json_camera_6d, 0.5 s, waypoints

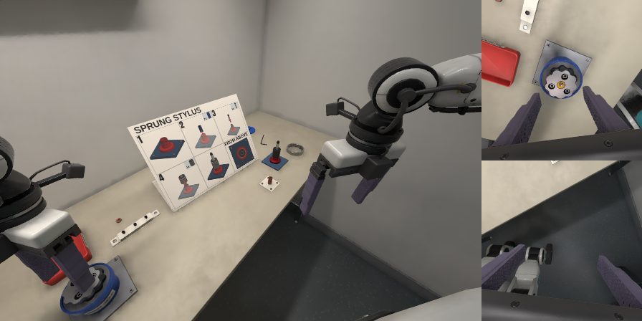R 213 97 397, 0 77 64, 97 -14 17, 128. L -334 224 328, -4 88 48, 98 13 -15, 75. Base. Head -17 40. Camera 509, 0 -77 -64
{"right": {"position": [0.213, 0.097, 0.397], "rotation": [-0.223, -0.627, 0.747, 0.975, -0.143, 0.172], "gripper": 0.128}, "left": {"position": [-0.334, 0.224, 0.328], "rotation": [0.198, -0.463, 0.864, 0.979, 0.131, -0.154], "gripper": 0.075}, "base": [0.000, 0.000, 0.000], "head": [-0.299, 0.698]}

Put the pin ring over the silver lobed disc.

{"right": {"position": [0.213, 0.097, 0.397], "rotation": [-0.225, -0.627, 0.746, 0.974, -0.145, 0.172], "gripper": 0.128}, "left": {"position": [-0.334, 0.187, 0.298], "rotation": [0.198, -0.460, 0.866, 0.979, 0.131, -0.154], "gripper": 0.075}, "base": [0.000, 0.000, 0.000], "head": [-0.299, 0.699]}
